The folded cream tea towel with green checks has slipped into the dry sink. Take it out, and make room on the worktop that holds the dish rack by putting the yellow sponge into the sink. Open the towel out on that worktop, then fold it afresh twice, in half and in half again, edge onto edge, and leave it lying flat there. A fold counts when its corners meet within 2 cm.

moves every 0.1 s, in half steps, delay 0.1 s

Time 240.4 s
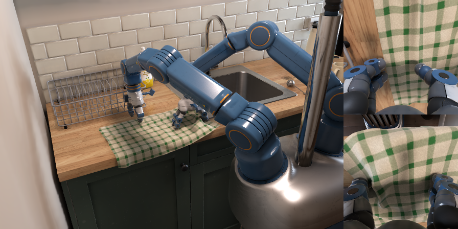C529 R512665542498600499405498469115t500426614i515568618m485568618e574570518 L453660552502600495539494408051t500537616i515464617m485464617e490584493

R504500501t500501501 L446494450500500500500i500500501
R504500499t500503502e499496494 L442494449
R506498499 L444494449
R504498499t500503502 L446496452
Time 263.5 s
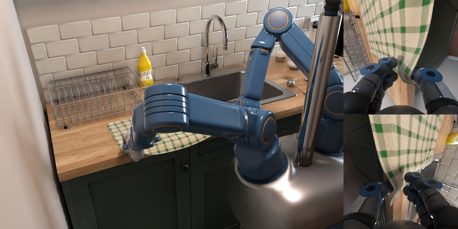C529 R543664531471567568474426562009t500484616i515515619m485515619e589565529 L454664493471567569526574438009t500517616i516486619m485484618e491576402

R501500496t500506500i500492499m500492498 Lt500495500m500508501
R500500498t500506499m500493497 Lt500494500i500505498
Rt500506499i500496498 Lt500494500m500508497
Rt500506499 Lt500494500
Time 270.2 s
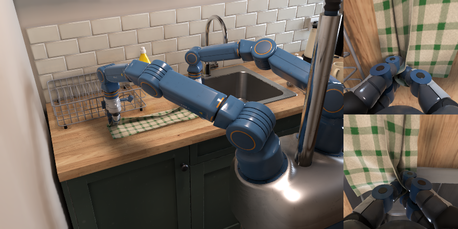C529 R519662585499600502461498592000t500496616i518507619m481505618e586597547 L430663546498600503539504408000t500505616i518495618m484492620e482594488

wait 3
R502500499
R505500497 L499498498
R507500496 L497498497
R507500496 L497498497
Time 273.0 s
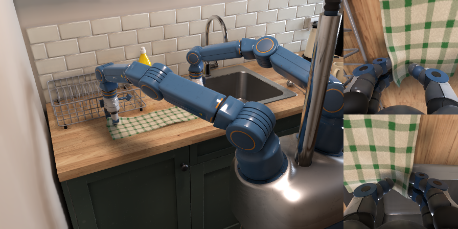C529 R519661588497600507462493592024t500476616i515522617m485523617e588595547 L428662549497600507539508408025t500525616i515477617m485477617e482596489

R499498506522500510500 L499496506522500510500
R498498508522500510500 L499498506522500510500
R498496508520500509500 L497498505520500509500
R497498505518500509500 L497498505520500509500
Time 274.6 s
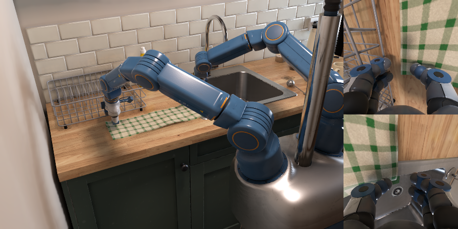C529 R519656590483590541465456583039t500468616i515530617m485530617e597579545 L427658550483590541535544417041t500533616i515469617m485469617e481579472

R542452488496500499500 L528460486498492500500m500489500
R564462489494500499500e561462503 L544466496496486499500
R584472494493500496500 L561476505494478501500
R596480495491500496500 L571482511494472501500
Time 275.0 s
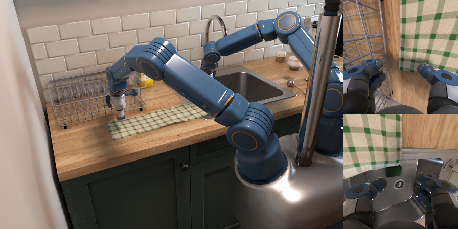C529 R532647588484591537465460584049t500463616i515536617m485535617e610570545 L437651549479591536544542420061t500543616i515459617m485459617e488568472

R602484496491500496500 L577486513495470503500
R602484494491500496500 L577486513495468503500
R602484494489500495500 L577486513495468503500e555466528
R602484496489500495500 L577484513495468503500
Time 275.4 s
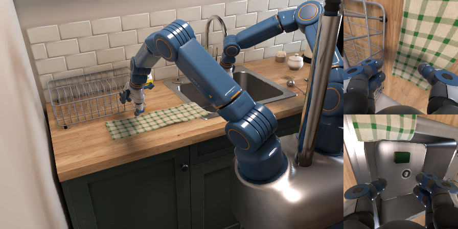C529 R555644587487594531464467587050t500463616i515536617m485536617e627562542 L454647552469591527560540431062t500543616i515459617m485458617e501558479

R602484496489500495500e575478479 L577486513497468505500
R602484496491500496500e572478474 L579486515499468506500
R602484496491500496500e565478469 L579486515499470506500
R600484494489500495500 L577488515498470508500
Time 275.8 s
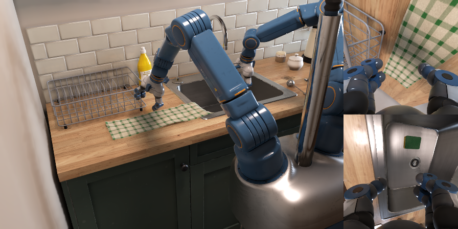C529 R578640586490597524463474589050t500463616i515536617m485536617e643557535 L471644556460590517573542447062t500543616i515459617m485458617e514553485

R600484494489500495500 L574494516500468508500
R601484498491500496500 L571498521502468509500
R603488500491500496500 L568504525503470511500
R602492502493500496500 L565506528503470511500
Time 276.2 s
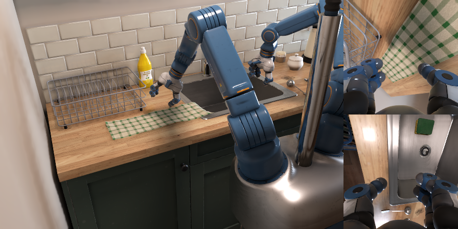C529 R601637586493598517462482591050t500463616i515536617m485536617e654552526 L487644560451587507581548466062t500543616i515459617m485458617e526553493

R601496506493502496500 L565508528505472512500
R602498511 L565510528507472514500
R602498513494500499500 L565510528507472514500
R600498512494500499500 L565510528507472514500
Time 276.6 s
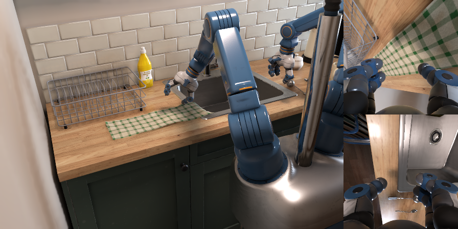C529 R624636588494599512462486591050t500463616i515536617m485536617e660550519 L502646567442581499581558487062t500543616i515459617m485458617e539558503

R598500512495500497500e528506488 L565510530509472515500
R590500510495500497500 L565510528509474515500
R568500506497500497500 L565508528508476516500
R542500504499500498500 L563510528510476517500
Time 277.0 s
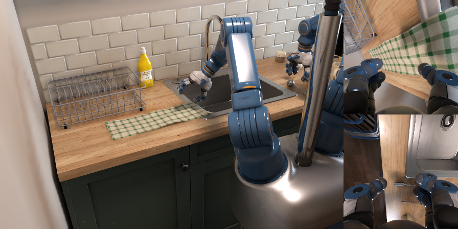C529 R643637590496600509462490592050t500463616i515536617m485536617e665551517 L517648573433574491574567507062t500543616i515459617m485458617e552567512

R520500501 L561512527511476515500
L557514526511478515500
L543524519507484512500
L528536511504490507500
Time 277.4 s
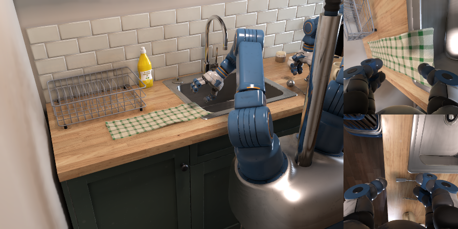C529 R646637590497600508462491592050t500463616i515536617m485536617e666551517 L529652579428567485564573524062t500543616i515459617m485458617e563579518

L511544505503496505500
L502546500
L500536500e493520511
L500524500e492514508
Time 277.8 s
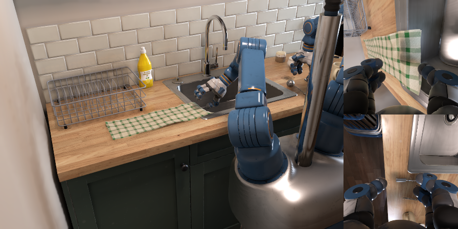C529 R645637590497600508462491592050t500463616i515536617m485536617e666551517 L531661580426566484561575526062t500543616i515459617m485458617e565586522

L500512500e500506502
hold
hold
hold
L499510498
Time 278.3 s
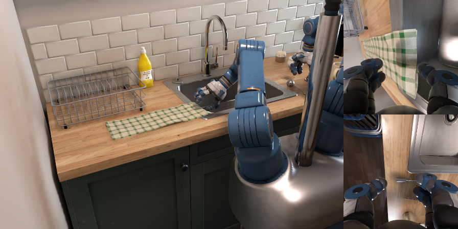C529 R645637590497600508462491592050t500463616i515536617m485536617e666551517 L531663580426566485562575526062t500543616i515459617m485458617e565587522

L497520497
L495526497
L493528496
L483520492502500500500
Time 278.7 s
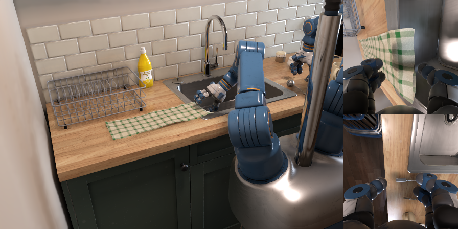C529 R645637590497600508462491592050t500463616i515536617m485536617e666551517 L530668579426566485562575526062t500543616i515459617m485458617e564590523

L476508490504502501500
L476498490504506501500
L478492488506508501500
L485484492510510502500
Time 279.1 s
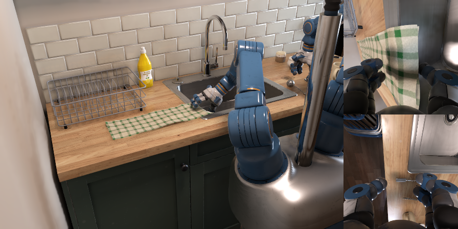C529 R645637590497600508462491592050t500463616i515536617m485536617e666551517 L525669577426566488562574526062t500543616i515459617m485458617e563586521

L495480495511512505500
L499478496511514505500
L499478498511514505500
L500482498509512504500t500499500
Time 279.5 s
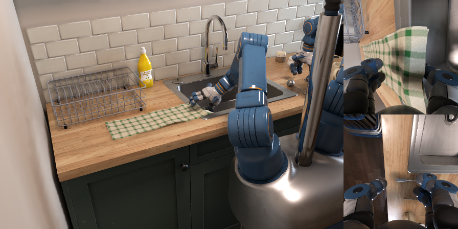C529 R645637590497600508462491592050t500463616i515536617m485536617e666551517 L523665576423564501562574526063t500544616i515459617m485458617e567578517

L500488498507508504500
L500494500
hold
hold
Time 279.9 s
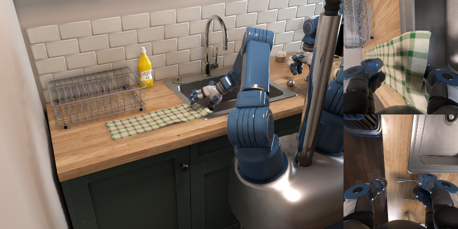C529 R645637590497600508462491592050t500463616i515536617m485536617e666551517 L523663576422562508562574526063t500544616i515459617m485458617e569576516

hold
Li500502500m500502500
L502500500i500505500m500505500
L504500501
L504500501i500505500m500505500
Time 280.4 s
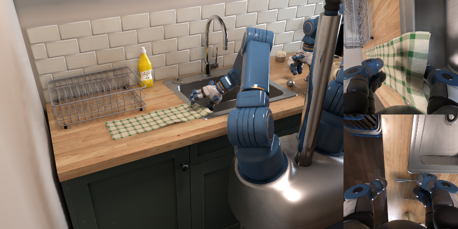C529 R645637590497600508462491592050t500463616i515536617m485536617e666551517 L524663576422562508562574526060t500543616i515461617m485461617e569576516

L506502501i500505500m500505500
Li500505500m500505500
L504500499i500505500m500505500
L504500501i500505500m500505500
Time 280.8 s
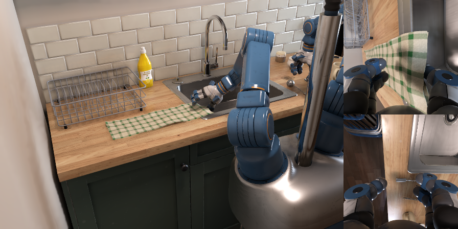C529 R645637590497600508462491592050t500463616i515536617m485536617e666551517 L525664577422562508562574526055t500543616i515466617m485466617e569577516

L504500501i500505500m500505500
L504502501i500505500m500505500
L506502501i500505500m500505500
L506500501i500505500m500505500
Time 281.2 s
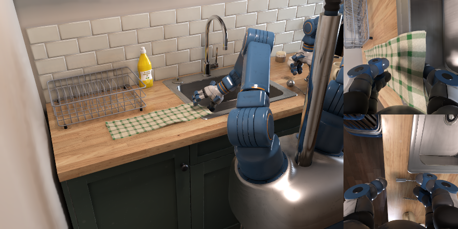C529 R645637590497600508462491592050t500463616i515536617m485536617e666551517 L526664577422562508562574526050t500543616i515471617m485471618e570577516

L504500501i500505500m500505500
L504500501i500505500m500505500
L504500501i500505500m500506500
L504502501i500505500m500506500
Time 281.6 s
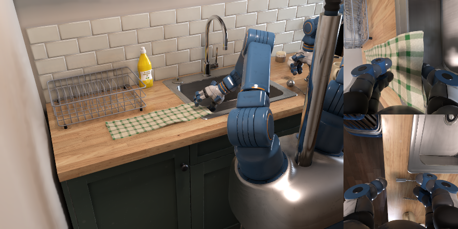C529 R645637590497600508462491592050t500463616i515536617m485536617e666551517 L527664577422562508562574526045t500543616i515476617m485476618e570578516

L504502501i500505500m500506500
L504500501i500505500m500506500
L506500499i500505500m500506500
Li500506500m500506500
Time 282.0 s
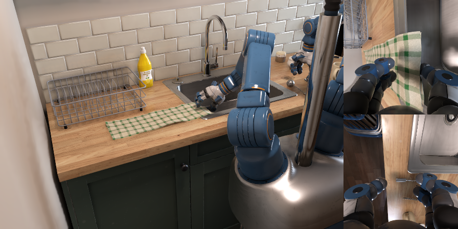C529 R645637590497600508462491592050t500463616i515536617m485536617e666551517 L528665578422562508562574526039t500543616i515481618m485482618e570578516

L502500500i500506500m500508502
Li500507502m500508502
Li500507502m500508500
Li500508500m500508498
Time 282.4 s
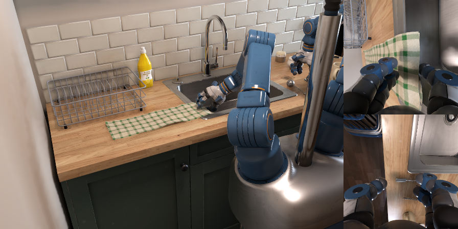C529 R645637590497600508462491592050t500463616i515536617m485536617e666551517 L528665578422562508562574526034t500543616i515486620m485488621e571578516

hold
Li500506498
Lm500503499
hold
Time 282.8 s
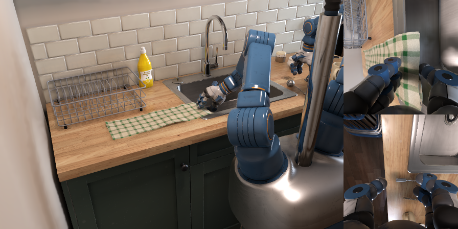C529 R645637590497600508462491592050t500463616i515536617m485536617e666551517 L528665578422562508562574526028t500543616i515492619m485493619e570578516

Li500502499
hold
L502500500i500499501m500497502
Lt500497500i500499501m500499501
Lt500499500i500496502m500497501
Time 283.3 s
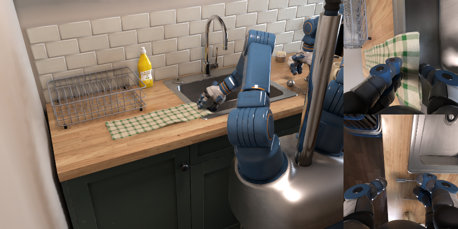C529 R645637590497600508462491592050t500463616i515536617m485536617e666551517 L528665578422562508562574526028t500543616i515493619m485493619e571579516

Lt500495500i500502499m500502499
Lt500495500
Lt500495500m500502499
Lt500495500
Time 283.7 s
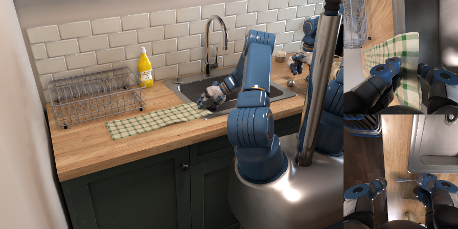C529 R645637590497600508462491592050t500463616i515536617m485536617e666551517 L528665578422562508562574526021t500538616i515494619m485495618e571579517

Lt500495500
Lt500495500i500496502m500496502
Lt500495500
Lt500495500
Lt500495500
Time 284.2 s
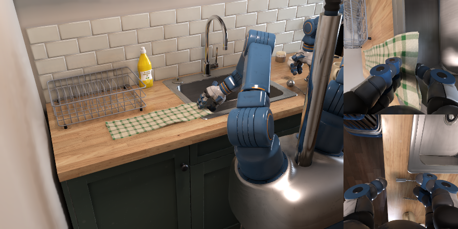C529 R645637590497600508462491592050t500463616i515536617m485536617e666551517 L528665578422562508562574526018t500533616i515492620m485492620e571579517

Lt500495500
Lt500495500
Lt500495500
Lt500495500
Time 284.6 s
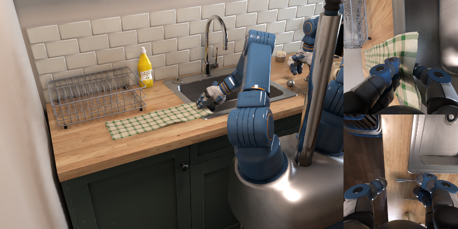C529 R645637590497600508462491592050t500463616i515536617m485536617e666551517 L528665578422562508562574526014t500527616i515491620m485491620e571579517

Lt500495500
Lt500495500
Lt500494500
Lt500494500
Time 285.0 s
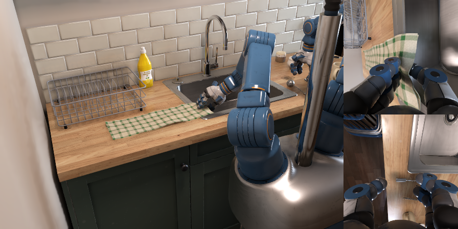C529 R645637590497600508462491592050t500463616i515536617m485536617e666551517 L528665578422562508562574526009t500522616i515491620m485491620e571579517

Lt500494500
Lt500494500
Lt500494500
Lt500494499
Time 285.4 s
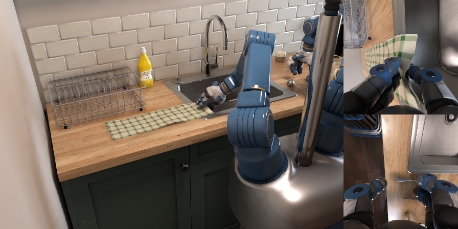C529 R645637590497600508462491592050t500463616i515536617m485536617e666551517 L528665578422562508562574526003t500516616i515491620m485491620e571579517

Lt500494499
Lt500495497i500504498m500504498
Li500505498
Lt500496497m500504498
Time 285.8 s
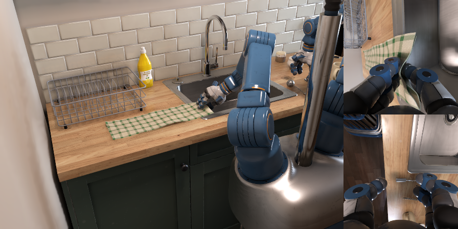C529 R645637590497600508462491592050t500463616i515536617m485536617e666551517 L528665578422562508562574526000t500512616i515491620m485491620e571579516

hold
Lt500496498i500504498m500503498
Lm500504498
Lt500495497i500505498
L500498498t500494497m500505498
L499496498500500498500i500505497
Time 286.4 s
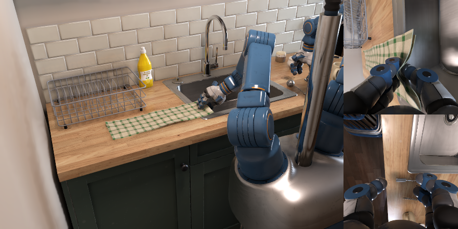C529 R645637590497600508462491592050t500463616i515536617m485536617e666551517 L528665578422562508562574526000t500511615i515493619m484493619e571579516

L498494500501500496500t500494496
L496492499504500493500
L493486496507500487500t500493496i500505498m501505498
L487478493509500482500t500491496i500506497m501506497
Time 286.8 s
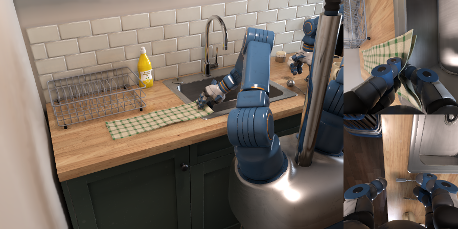C529 R645637590497600508462491592050t500463616i515536617m485536617e666551517 L527663577426567510566569528000t500512616i516494619m484494619e568574515

L484468490511502474500
L480464489512502468500
L476462490514500466500
L474462489514498466500
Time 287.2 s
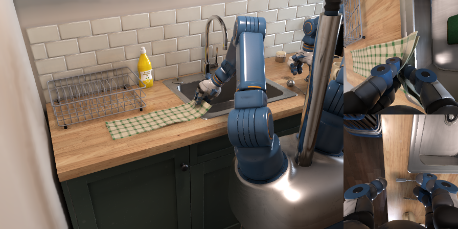C529 R645637590497600508462491592050t500463616i515536617m485536617e666551517 L522655575443580517580550533000t500511616i516493619m484494619e556561507

L472462489514500466500
L468462486514500466500
L469462484513500464500
L466462486512500466500t500491495i499508496m501508496
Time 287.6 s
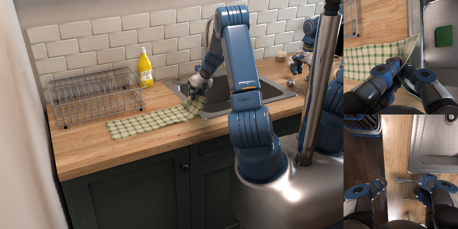C529 R645637590497600508462491592050t500463616i515536617m485536617e666551517 L517648573462589525589527537000t500511616i516493619m484494619e543554499

L465464485514500466500t500489493i499510495m501509495
L465466483514500466500t500492495i499507496m501506496
L461468482514500466500t500491494i499508495m501508496
L457470481515500465500t500489493i499510494m501509495
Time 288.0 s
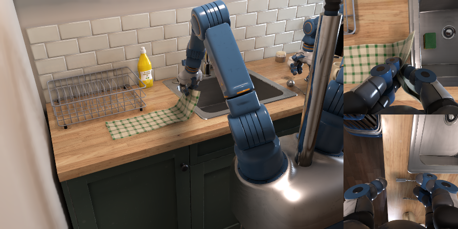C529 R645637590497600508462491592050t500463616i515536617m485536617e666551517 L508639569489592537592496539000t500510616i516493619m484494619e521549483

L455472481513500464500t500488492i499512493m501511494
L455474481512500466500t500487491i499513493m501512493
L453476480514502466500t500486490i499514492m501513492
L449478479515502465500t500485489i499515491m501513492
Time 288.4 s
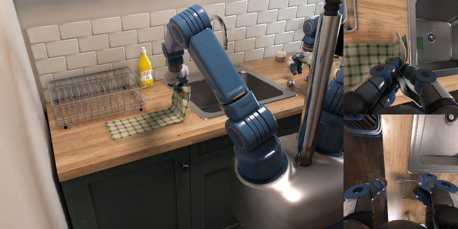C529 R645637590497600508462491592050t500463616i515536617m485536617e666551517 L497633565513588546587468537000t500510616i516494619m483495618e506551472

L442482476515500465500
L437486472514500466500
L435488472514500466500e446538470
L433492471511500470500t500484489e447544475
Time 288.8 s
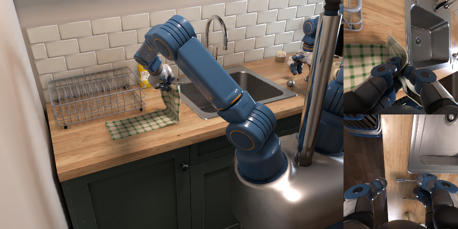C529 R645637590497600508462491592050t500463616i515536617m485536617e666551517 L484630559534576555576443532000t500511616i516494619m483496618e495557464

L431502471510502476500i499514491e454542485
R500498500 L431510471508502483500e461540492
L431518471504500491500m502512492
L431522471501500494500t500488493i499511494m502508495
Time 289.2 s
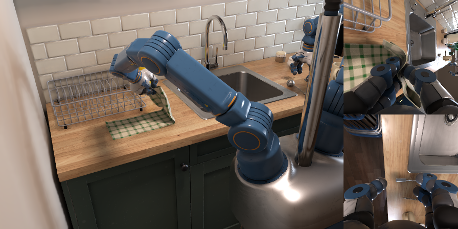C529 R645637590497600508462491592050t500463616i515536617m485536617e666551517 L470631553544568559568432528000t500510616i516494619m483496618e488564462

L435526472501500496500t500491496i499508496m502506497
L439528473501500496500t500491495
L442530476
L448532477i499509495
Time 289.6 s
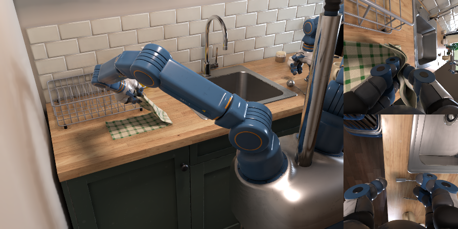C529 R645637590497600508462491592050t500463616i515536617m485536617e666551517 L454637547546565560565429527000t500510617i516493619m483495618e480576462

L452532478
L457526481
L470518489
L482512491
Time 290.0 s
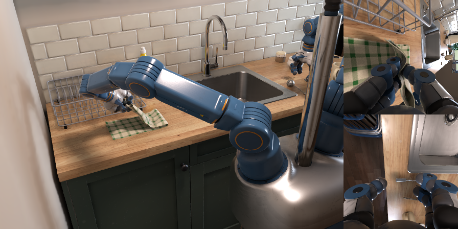C529 R645637590497600508462491592050t500463616i515536617m485536617e666551517 L445643543546566560565429527000t500510617i516493619m483495618e476582463

hold
hold
hold
hold
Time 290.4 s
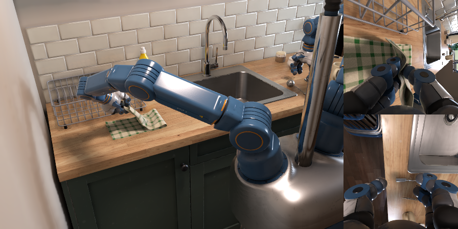C529 R645637590497600508462491592050t500463616i515536617m485536617e666551517 L443644542546566560565429527000t500510617i516493619m483495618e475584463

hold
hold
hold
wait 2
L492506498
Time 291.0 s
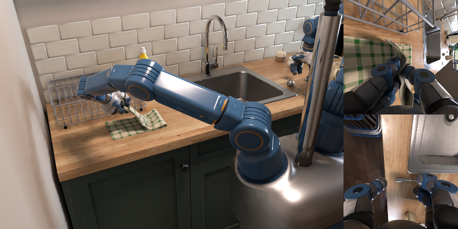C529 R645637590497600508462491592050t500463616i515536617m485536617e666551517 L444644542546566560565429527000t500510617i516494619m483495618e475584463

L487512495
L478522490
L470528489
L468532488
